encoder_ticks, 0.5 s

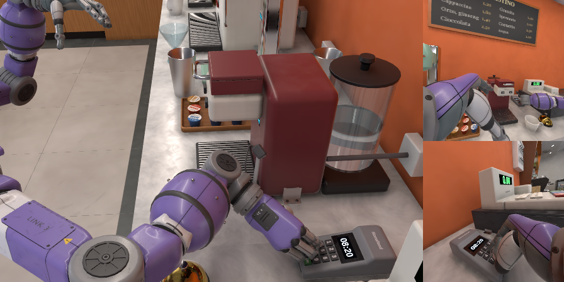R joints 111 87 -89 103 -156 96 -32, 459 -636 49, 52 -50 -69, -50 -83 22, 0, tips 21 44 80, 17 49 125, 6 44 74, -10 41 66. L joints 95 20 -11 108 91 -86 36, 442 12 298, -24 -74 -63, -68 59 -43, 96, tips 15 12 123, 21 -106 124, 4 -106 125, -13 -107 122. Torso joints 405. Camera -17 -813 638, 59 54 -60, 67 -75 -1
3311,3034,1037,3221,273,3142,1689,0,21,44,80,17,49,125,6,44,74,-10,41,66,3131,2276,1921,3275,3086,1065,2460,96,15,12,123,21,-106,124,4,-106,125,-13,-107,122,405

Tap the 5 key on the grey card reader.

3295,3026,1031,3194,266,3114,1700,0,21,45,81,17,48,125,6,44,75,-10,41,66,3131,2275,1920,3273,3086,1065,2459,96,15,12,123,21,-106,124,4,-106,125,-13,-107,122,405
